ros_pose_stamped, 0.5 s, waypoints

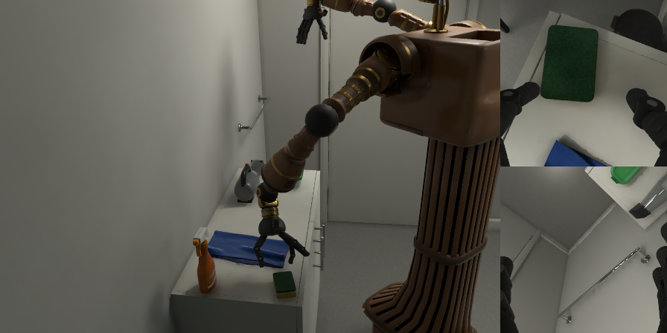R 666 31 663, 0 0 -100, 0 100 0, 126, tips 0 -75 145, 23 74 147, 0 74 147, -23 74 147. L 49 734 80, -55 28 -79, 46 89 0, 78, tips 0 49 145, 23 -102 129, 0 -47 146, -23 -103 129. Camera -882 1377 946, 78 -47 -41, -55 -84 -7
right_pose: {position: {x: 0.6657, y: 0.0309, z: 0.6634}, orientation: {x: 0.000, y: -1.000, z: 0.000, w: 0.000}}
right_gripper: {position: 0.1261}
right_thumb: {thumb_x: 0.0000, thumb_y: -0.0753, thumb_z: 0.1451}
right_index: {index_x: 0.0230, index_y: 0.0736, index_z: 0.1467}
right_middle: {middle_x: 0.0000, middle_y: 0.0736, middle_z: 0.1467}
right_ring: {ring_x: -0.0230, ring_y: 0.0736, ring_z: 0.1467}
left_pose: {position: {x: 0.0488, y: 0.7339, z: 0.0803}, orientation: {x: -0.224, y: -0.919, z: -0.074, w: 0.315}}
left_gripper: {position: 0.0783}
left_thumb: {thumb_x: 0.0000, thumb_y: 0.0487, thumb_z: 0.1448}
left_index: {index_x: 0.0230, index_y: -0.1023, index_z: 0.1289}
left_middle: {middle_x: 0.0000, middle_y: -0.0473, middle_z: 0.1464}
left_ring: {ring_x: -0.0230, ring_y: -0.1032, ring_z: 0.1286}

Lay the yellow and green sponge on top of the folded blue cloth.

right_pose: {position: {x: 0.6646, y: 0.0294, z: 0.6634}, orientation: {x: 0.000, y: -1.000, z: 0.000, w: 0.000}}
left_pose: {position: {x: 0.0288, y: 0.7255, z: 0.0743}, orientation: {x: -0.226, y: -0.924, z: -0.075, w: 0.300}}
left_gripper: {position: 0.0782}
left_thumb: {thumb_x: 0.0000, thumb_y: 0.0490, thumb_z: 0.1446}
left_index: {index_x: 0.0230, index_y: -0.1018, index_z: 0.1295}
left_middle: {middle_x: 0.0000, middle_y: -0.0479, middle_z: 0.1462}
left_ring: {ring_x: -0.0230, ring_y: -0.1023, ring_z: 0.1291}
